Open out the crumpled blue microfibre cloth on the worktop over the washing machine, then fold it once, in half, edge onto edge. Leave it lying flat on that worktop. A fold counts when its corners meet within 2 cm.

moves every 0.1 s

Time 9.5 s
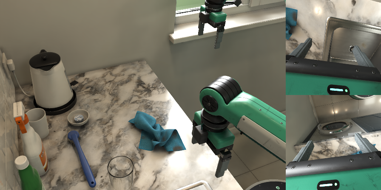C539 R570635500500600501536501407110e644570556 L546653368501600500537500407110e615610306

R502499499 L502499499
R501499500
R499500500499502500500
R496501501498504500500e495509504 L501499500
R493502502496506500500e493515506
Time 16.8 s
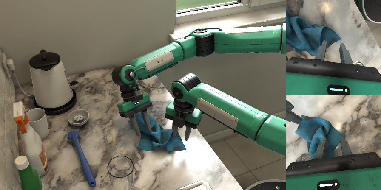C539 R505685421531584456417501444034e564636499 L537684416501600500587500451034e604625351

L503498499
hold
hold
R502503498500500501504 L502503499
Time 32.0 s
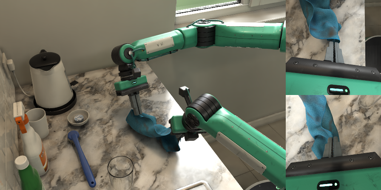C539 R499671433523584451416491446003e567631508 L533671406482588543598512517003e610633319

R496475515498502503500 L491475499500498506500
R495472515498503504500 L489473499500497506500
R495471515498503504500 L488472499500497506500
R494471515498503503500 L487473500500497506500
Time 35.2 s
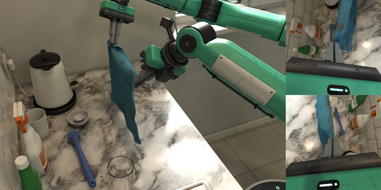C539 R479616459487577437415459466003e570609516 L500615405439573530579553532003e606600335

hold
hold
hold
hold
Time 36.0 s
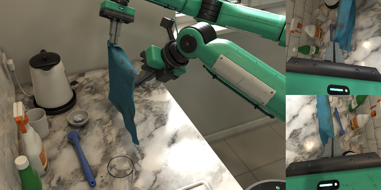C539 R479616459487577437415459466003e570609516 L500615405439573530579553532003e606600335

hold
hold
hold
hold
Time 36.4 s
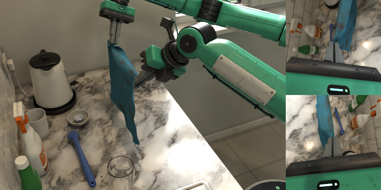C539 R479616459487577437415459466003e570609516 L500615405439573530579553532003e606600335

hold
hold
hold
hold
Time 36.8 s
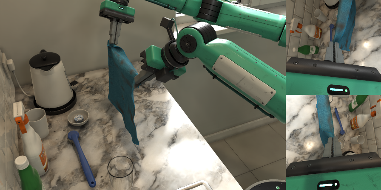C539 R479616459487577437415459466003e570609516 L500615405439573530579553532003e606600335

hold
R496502498500500501500 L496501498499500501500
R491505496499499502500 L490503497499500503500
R489507495499499503500 L488505497499500504500
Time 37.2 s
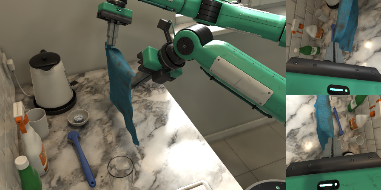C539 R476617458487576436416457466003e569609514 L497617405437572529577555531003e606600336

R490507496499499503500 L488506496499500504500
R492507497499499503500 L490506496499500503500
R493506498499499503500 L492507497499500503500
R494506498499499503500 L493507497499500504500
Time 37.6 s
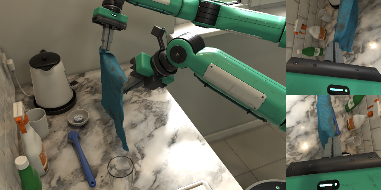C539 R471621458485575435419453465003e567610511 L492620404434570528575559530003e605602339

R494507498499498502500 L494508497498500504500
R495508498499498502500 L494508497498500503500
R497508499499499502500 L495508498499500503500
R498508500500499503500 L496509498
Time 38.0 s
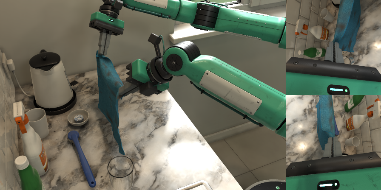C539 R468625457484573434421450464003e566612509 L488624403431567527572563528003e605605340

R497509500499499503500 L496510498500500502500
R497510499499499502500 L496510499500500502500
R498511500499499501500 L497510499
R499510500499499502500 L498511499499500501500
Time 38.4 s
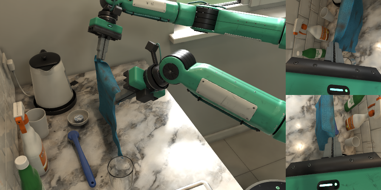C539 R466630457484572432423448463003e566614508 L486629403430566527571564528003e604608341

R500509500499499502500 L499511500499500502500
R502509501500499502500 L502509501
R503508501500499502500 L504508500500500500500
R506507502500499502500 L507507501501500499500
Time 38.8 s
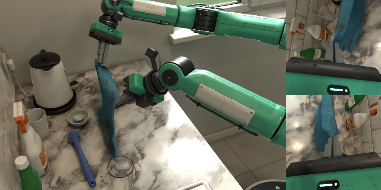C539 R466635458483571432425446462003e566617509 L486634403429566526571565528003e604610341

R509506502500499502500 L509506502501500499500
R512506503500498501500 L512505502501500499500
R513505503500498501500 L513505502501500498500
R513506503500499502500 L515506503
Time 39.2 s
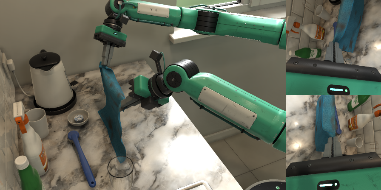C539 R471638459483571432427444461003e569620515 L490637405431567527572563529003e604612337

R513506504500499502500 L515507504500500498500
R513507505 L515506504
R513506505501499501500 L514506505501500498500
R513507505501499502500 L514507504501500497500e501510498
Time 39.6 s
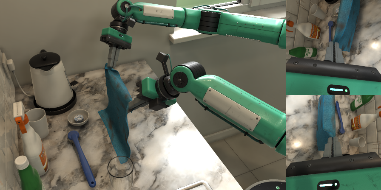C539 R475641462482571432429443459003e573623522 L495640407433569528574561529003e605613333

R512506504500498502500 L514508503501500497500e500509499
R513507504 L515510503501500497500
R514507503500498501500 L515509503501500497500
R514508504 L515509504501500497500
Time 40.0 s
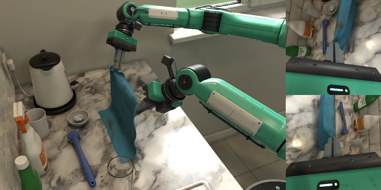C539 R480645463482571432430442458003e577625528 L500644408436571529576557530003e605616331

R514509505500499502500 L514509505501500497500
R514508505500499502500 L513510505501499497500
R515508505500498501500 L514510505501499496500
R515508504500498501500 L515509505501500496500
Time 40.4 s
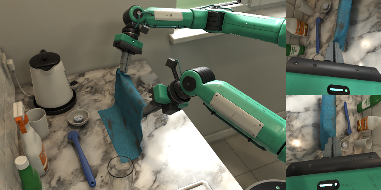C539 R485649466482570431432441457003e582627534 L506649411439574529579553531003e606618330

R515507504500498501500 L515508504501500497500
R514508504500498501500 L515508504501500497500
R514508505500499502500 L514508503501500497500
R513509505501499502500 L513509503501500497500
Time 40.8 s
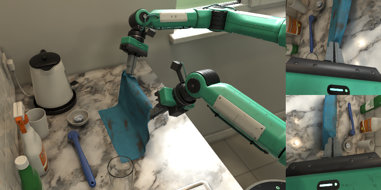C539 R491653468482570431435439455003e588628539 L511653413442576530581549532003e606620328

R513508505 L513509504501500497500
R513509503500498501500 L513510504501500496500
R514509503500498501500 L513510503501500496500
R514509503 L513510504501500497500
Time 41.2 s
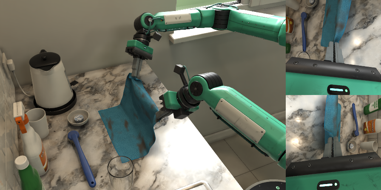C539 R497658470483570431437438453003e592628543 L517658415447579531584543533003e607622327

R513508504501499501500 L513509505501500497500
R512509504500498501500 L514509505501500497500
R512510505500498501500 L514509504501500497500
R513510504 L513509504501500497500
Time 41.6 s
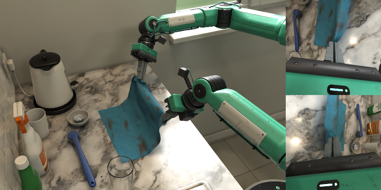C539 R501663472483570431438438452003e596628547 L522663417450581532586539534003e607625326

R513509504501499501500 L513508503501500497500
R513510503 L513508504501500497500
R512510504500499501500 L513509504501500496500
R512511504500498502500 L513511504501500496500
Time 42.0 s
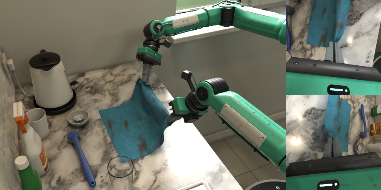C539 R506668474483570431440437451003e601627550 L527667419455583533587534534003e607627326

R512511504 L514512504501500497500
R513510504501499501500 L513511505501500497500
R513510504501499501500 L513509505502500497500
R512510504500498501500 L513509505501500497500
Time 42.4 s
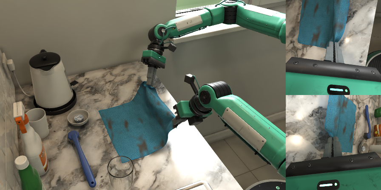C539 R511673476483571431442437449003e605626553 L532672421458584535589530535003e608630325

R511509503 L512510504501500497500
R507505501 L508506502
hold
hold
hold
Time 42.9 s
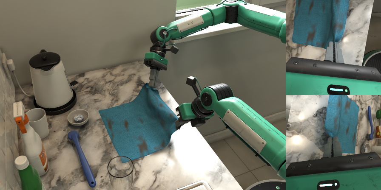C539 R513675477484571431443436448003e606625554 L534675422460585535590528535003e608632325

hold
R505502501500499501500 L504503501500499498500
R509506503 L507508502501499497500
R511508503500499501500 L509511502501500497500
R511508503 L509510501501500496500
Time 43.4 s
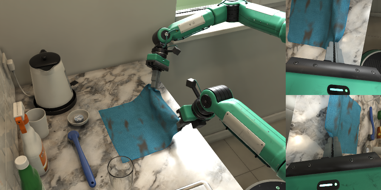C539 R516678478484570431444436448003e608624555 L536678423463586536590524536003e608634326

R511509502500499501500 L508509501501500496500
R510509502 L507509502501500497500
R509509503500499501500 L507509502501500497500
R509509503 L508509501501500496500
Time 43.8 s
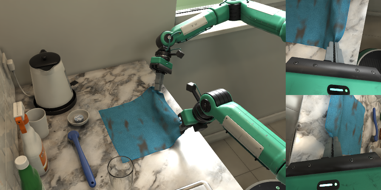C539 R520682479484570430445435447003e611623557 L539682424467587537591519536003e609636326

R508508503500499501500 L508509501501500496500
R508508504 L507509502501500496500
R507507503500499501500 L507508503501500496500
R507507502500499502500 L507507503501500496500
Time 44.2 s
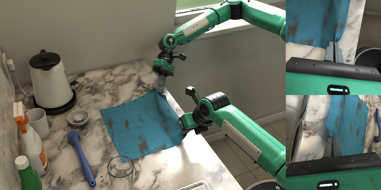C539 R522686481484570430446434447003e612622558 L542687425473588538592513537003e609639327

R507507502 L507507502501500497500
R507506503 L506508502501500497500
R506505502500499500500 L505508501500500496500
R505505502 L505507500500500496500
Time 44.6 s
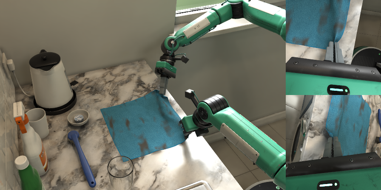C539 R525690482484570430448434446003e614621558 L544690426477589539593507537003e610641328

R505505501 L504507500501500497500
R504505501500500501500 L504507500501500498500
R504504500 L504506500500500498500
R504504500 L504506500500500497500
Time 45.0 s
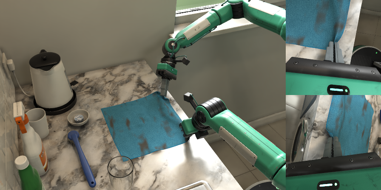C539 R526692482484569430448433446003e614621558 L545694426481590539593504537003e610643329

R503504500 L503506500500500497500
R503503500 L502504499501500498500
R502501499 L502502499
L502500499500500499500
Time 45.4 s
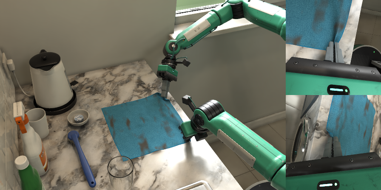C539 R527694482484569430448433446003e614621558 L545696426484590540593500537003e610645329

hold
hold
R503497500 L502496500
R504495501 L504494501
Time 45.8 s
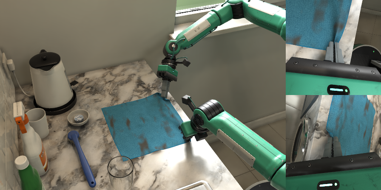C539 R527694482484569430448433446003e614621559 L546696426485590540593500537003e610644330

R505494502 L505494501
R506495501 L506495501
R506498501 L506496501
R504500501 L506498501
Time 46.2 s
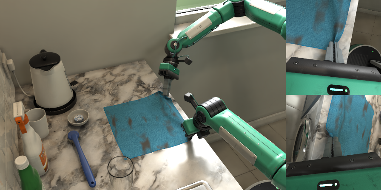C539 R529693483484569430448433446003e616619559 L547694427485590540593500537003e610644329

R503501501 L505499501
R502501500500500500515 L504500501500500500515
R500498498500500500511 L505500501500500500511
R497495496500500500522 L506499501500500500518
